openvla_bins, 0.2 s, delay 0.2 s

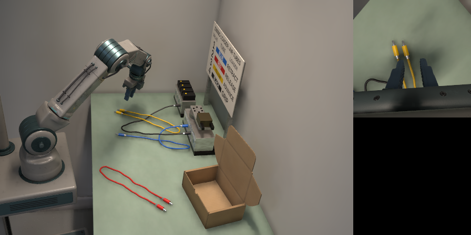R -227 -102 1826, -33 70 63, 47 -45 75, 28. Base. Camera 1913, 10 -82 -56

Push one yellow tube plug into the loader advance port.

125 136 132 129 118 121 64 128 128 128
